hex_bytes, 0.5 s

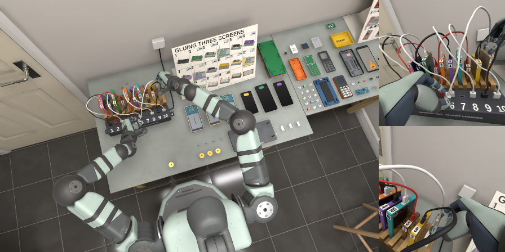R -122 1077 492, -45 89 -9, -28 -5 96, 13, tips 13 22 105, 13 57 105, 5 37 59, -8 34 52. L -212 1125 327, 43 79 45, 73 0 -69, 4, tips 11 -27 105, 13 -51 105, 6 -38 52, -8 -36 47. Base. Camera 1253, 2 96 26, 100 -2 0

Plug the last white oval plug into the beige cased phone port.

7EF8057C9800800800D888008008008008008007FE7FD8198017FE80F800800800800800800FFF800800800800800800800800800800800800800800800
